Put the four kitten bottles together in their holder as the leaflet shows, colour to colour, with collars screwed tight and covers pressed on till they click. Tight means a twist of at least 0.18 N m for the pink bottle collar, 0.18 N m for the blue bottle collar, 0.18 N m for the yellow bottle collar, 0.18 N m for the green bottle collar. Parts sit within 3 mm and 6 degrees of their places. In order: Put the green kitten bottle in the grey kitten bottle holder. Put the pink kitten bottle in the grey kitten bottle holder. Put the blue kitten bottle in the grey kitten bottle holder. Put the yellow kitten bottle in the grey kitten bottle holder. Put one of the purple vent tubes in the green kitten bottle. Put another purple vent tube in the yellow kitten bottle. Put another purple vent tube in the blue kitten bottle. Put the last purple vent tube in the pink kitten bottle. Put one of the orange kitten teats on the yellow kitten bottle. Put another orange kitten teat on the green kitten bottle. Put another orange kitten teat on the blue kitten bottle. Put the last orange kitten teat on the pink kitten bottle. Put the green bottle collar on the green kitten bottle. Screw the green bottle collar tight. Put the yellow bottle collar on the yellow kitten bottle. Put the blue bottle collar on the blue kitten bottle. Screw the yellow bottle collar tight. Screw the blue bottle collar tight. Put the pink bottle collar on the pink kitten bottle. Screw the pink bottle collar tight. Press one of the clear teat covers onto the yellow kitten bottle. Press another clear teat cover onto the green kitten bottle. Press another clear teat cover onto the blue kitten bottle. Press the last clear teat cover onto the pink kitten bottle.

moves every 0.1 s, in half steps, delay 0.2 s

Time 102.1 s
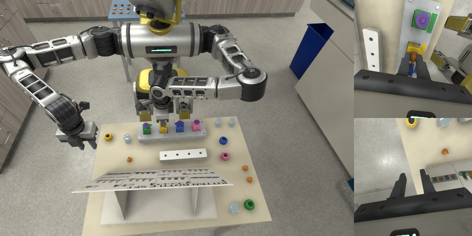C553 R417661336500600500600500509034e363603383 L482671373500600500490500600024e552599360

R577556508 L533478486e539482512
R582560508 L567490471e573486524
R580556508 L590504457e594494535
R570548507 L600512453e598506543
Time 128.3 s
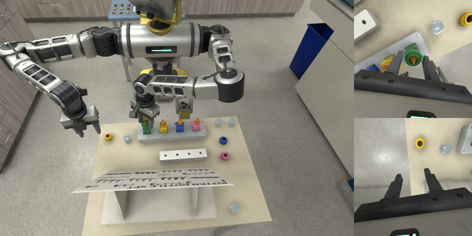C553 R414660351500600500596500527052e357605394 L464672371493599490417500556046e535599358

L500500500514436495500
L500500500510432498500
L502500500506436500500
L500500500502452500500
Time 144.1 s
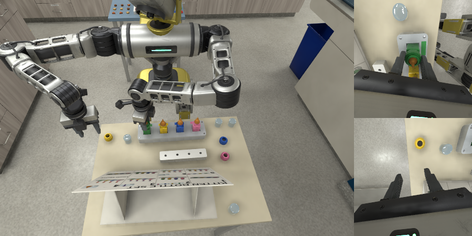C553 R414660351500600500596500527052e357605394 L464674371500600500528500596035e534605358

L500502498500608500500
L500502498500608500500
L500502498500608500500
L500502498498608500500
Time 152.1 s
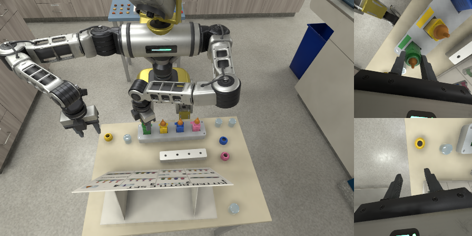C553 R414660351500600500596500527052e357605394 L464674371500600500554500416035e534605358

L498502500500532500500
L500502500500532500500
L500500500500494500500
hold
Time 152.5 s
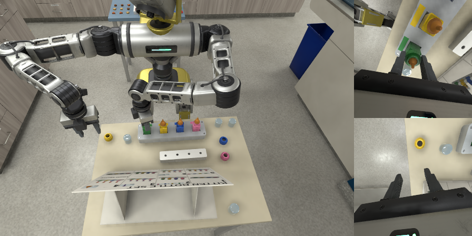C553 R414660351500600500596500527052e357605394 L464674371500600500535500406035e534605358

hold
hold
hold
R502512506 L500500500500500500517
R507524514 L500498500
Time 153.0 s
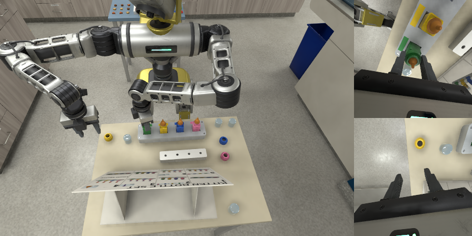C553 R414660351500600500596500527052e357605394 L464674371500600500537500407035e534605358

R509540526 L500484500
R510552532 L504468500500496500500
R512562537 L522448497500480500500
R514568539 L544436496500460500500
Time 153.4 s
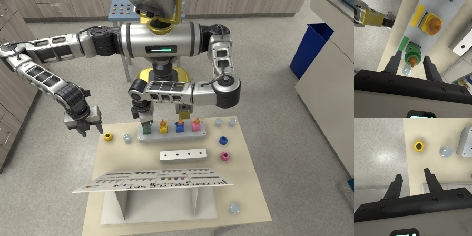C553 R415665354500600500596500527052e356606395 L464673371500600500537500407052e534604358

R512562537 L576450494500440500500
R510554534 L598474493500426500500
R507540524 L604496493500420500500
R507526516 L600508493502418498500
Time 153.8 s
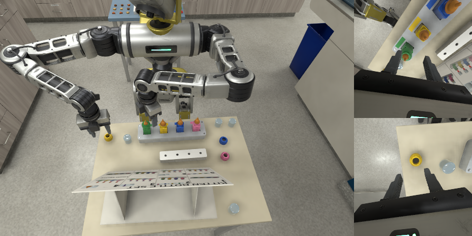C553 R418678362500600500596500527052e356610396 L473662370500600500561500421052e544598359

R504512508 L592514491502418498500
L588518492500418500500e584502540
L586520494500418500500e584502546
L584522494500418498500
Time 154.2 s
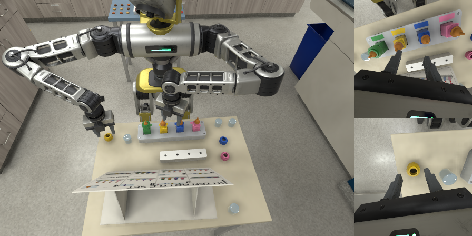C553 R419685366500600500596500527052e356612395 L494662368500600500595500469052e566597365

R498500500 L582524494502418498500
L582526494500418500500
L584528494500418500500
L588530494500420500500
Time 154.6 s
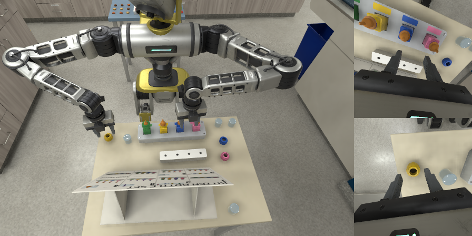C553 R419684366500600500596500527052e356612396 L512667367500600500596500529052e583599375

L592534493500420498500e560516575
L594538493500420498500e554512577
L596544493500426500500
L592546495500434500500
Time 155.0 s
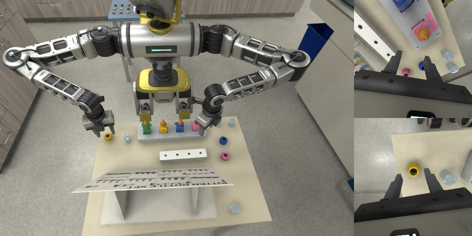C553 R419685366500600500596500527052e356612396 L531674366500600500562500578052e597604391

L572540496500452500500
L544530496500472498500
R500500500 L520516497500488498500
L506506500
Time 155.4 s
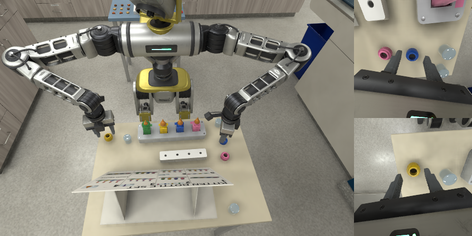C553 R419685366500600500596500527052e356611396 L550683364499600500519500598052e605607406

hold
L500500500
R500504500
R500520500
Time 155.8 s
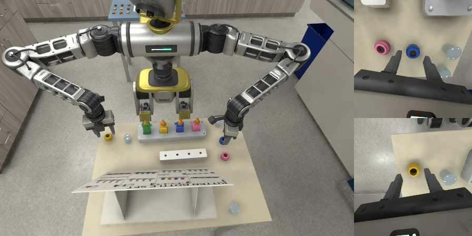C553 R419685366500600500596500527052e356611396 L552685364500600500514500599052e606608407

R500538500
R500540498
R500530498
R500516500
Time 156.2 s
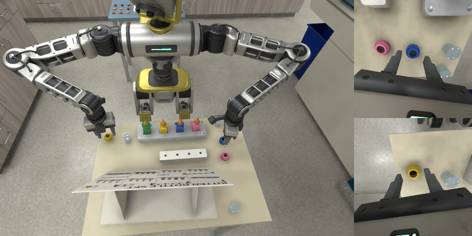C553 R419689366500600500596500527052e357613395 L552685364500600500514500599052e606608407

hold
hold
R500500500500500500474
hold
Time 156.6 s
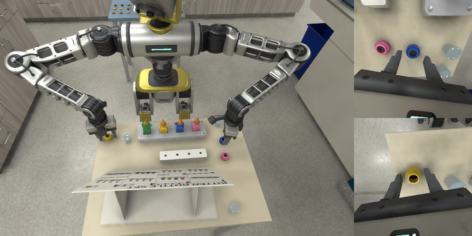C553 R419693366500600500596500527052e357614394 L552685364500600500514500599052e606608407

hold
hold
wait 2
R504482494500496500500
R511462487500492500500
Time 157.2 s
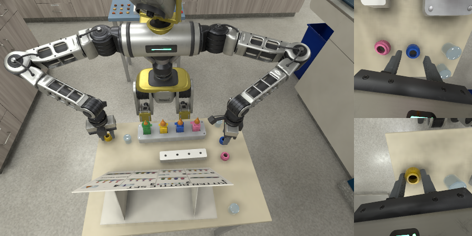C553 R419693366500600500596500527035e357614394 L552685364500600500514500599052e606608407

R531442482500480500500
R553430483500468500500e522480451
R574428490500456500500e537474430
R586434502500448500500
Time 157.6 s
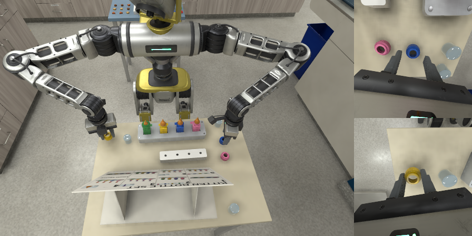C553 R422686364500600500594500534035e358612391 L552685364500600500514500599052e606608407

R595440509500444500500
R599446515500440500500
R601452519502438500500
R603456521502438498500
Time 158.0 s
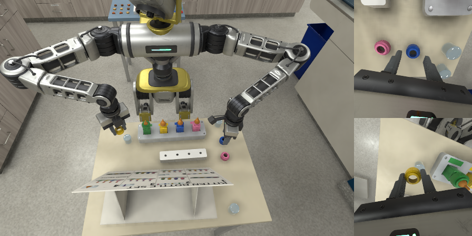C553 R439671363500600500576501565035e369607375 L552685364500600500514500599052e606608407

R603462523500440498500
R605468527500444498500e611476444
R603478527500452500500e614480454
R595490525500462500500e604490467
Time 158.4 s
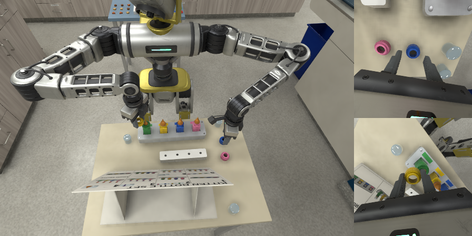C553 R461662367500600500539500592035e390603358 L552685364500600500514500599052e606608407

R569506519500474498500
R541518510500484498500
R516516505
hold
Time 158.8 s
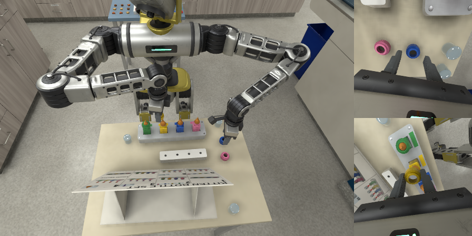C553 R481659373499600500511500599035e412601351 L552685364500600500514500599052e606608407

hold
hold
R498518498 L500518500
R498538498 L498536500
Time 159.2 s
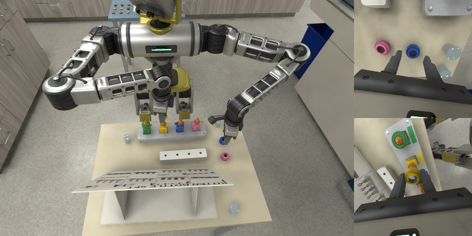C553 R483661373500600500508500600035e415602350 L552685364500600500514500599052e606608407

R500544498 L498540500
R500538500 L500530500
R500532500 L500518500
R500524500
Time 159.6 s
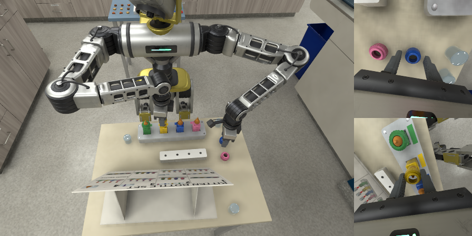C553 R483668373500600500508500600035e415605350 L552691364500600500514500599052e605610405

R500514500
hold
L500500500500500500474
hold
